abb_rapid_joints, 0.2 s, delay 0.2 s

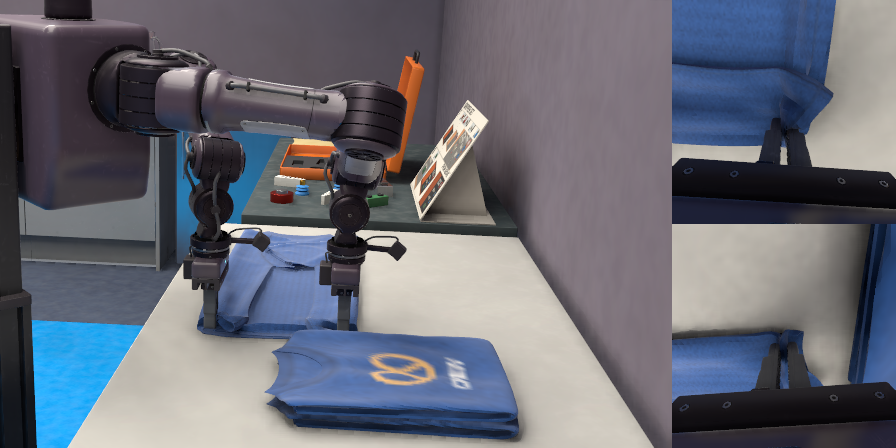R joints 88 55 -112 106 -67 -8 3, 425 -254 817, 0 0 -100, -68 -73 0, 8. L joints 87 -12 -113 102 -69 -9 161, 254 -99 817, 1 0 -100, -68 -73 -1, 6. Torso joints 730. Base. Camera -577 -1328 1387, 65 72 -26, 75 -66 4
T_ROB_R: MoveAbsJ [87.5,54.5,-112.3,106.1,-66.7,-8.1,3.1], vmax, fine, tool0;
T_ROB_R: g_MoveTo 7.7;
T_ROB_L: MoveAbsJ [86.6,-12.3,-113.0,102.0,-69.1,-8.6,160.7], vmax, fine, tool0;
T_ROB_L: g_MoveTo 6.1;
Set_torso [730.1];
Set_base [0.0,0.0,0.0];

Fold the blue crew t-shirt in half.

T_ROB_R: MoveAbsJ [88.0,54.7,-112.0,106.5,-67.5,-7.8,3.6], vmax, fine, tool0;
T_ROB_R: g_MoveTo 4.9;
T_ROB_L: MoveAbsJ [87.1,-11.8,-112.2,102.8,-69.7,-8.1,160.9], vmax, fine, tool0;
T_ROB_L: g_MoveTo 5.6;
Set_base [0.0,0.1,0.0];
